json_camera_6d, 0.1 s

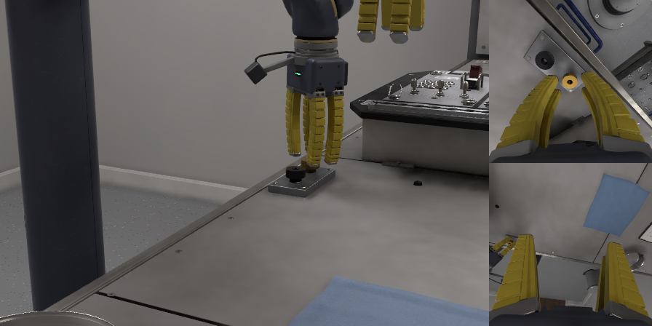R 152 -130 727, 0 96 27, -33 25 -91, 110. L 104 -11 1088, 0 96 28, -38 -26 89, 39. Camera 1103, 0 -96 -27
{"right": {"position": [0.152, -0.130, 0.727], "rotation": [0.944, 0.086, -0.318, -0.329, 0.253, -0.910], "gripper": 0.110}, "left": {"position": [0.104, -0.011, 1.088], "rotation": [-0.927, 0.102, -0.361, -0.375, -0.256, 0.891], "gripper": 0.039}}

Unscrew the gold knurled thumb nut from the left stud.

{"right": {"position": [0.152, -0.131, 0.727], "rotation": [0.944, 0.086, -0.318, -0.330, 0.253, -0.910], "gripper": 0.110}, "left": {"position": [0.104, -0.005, 1.090], "rotation": [-0.927, 0.102, -0.361, -0.375, -0.256, 0.891], "gripper": 0.038}}
